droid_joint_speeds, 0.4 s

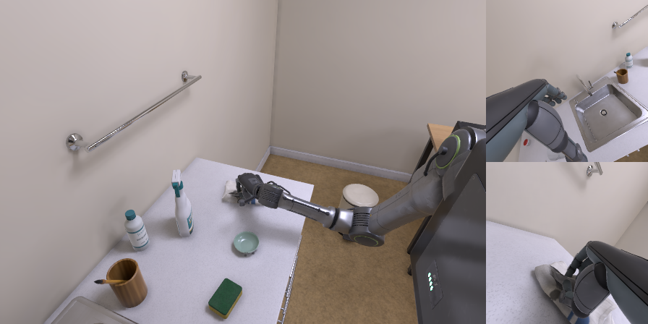R joints 9 21 93 -27 -58 63, 666 -518 28, 39 -23 -89, 60 -67 44, 0, tips 21 45 128, 23 61 130, 8 52 80, -12 48 71, -25 48 64. L joints 23 135 124 119 -54 37, 443 407 611, 0 0 -100, -100 0 0, 114, tips 18 13 147, 25 -124 148, 5 -124 149, -15 -125 145, -33 -123 122. Torso joints 918. Camera 334 266 822, 30 -75 -59, -93 -37 -1

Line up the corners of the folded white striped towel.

[-0.01, 0.00, 0.01, 0.00, -0.01, 0.00, 1.00, 0.000, 0.000, 0.000, 0.000, 0.000, 0.000, 0.000, 0.003, -0.008, 0.000, 0.002, -0.007, -0.001, 0.004, -0.004, 0.00, 0.00, 0.00, 0.00, 0.00, 0.00, 0.00, 0.000, 0.000, 0.000, 0.000, 0.000, 0.000, 0.000, 0.000, 0.000, 0.000, 0.000, 0.000, 0.000, 0.000, 0.000, 0.000]
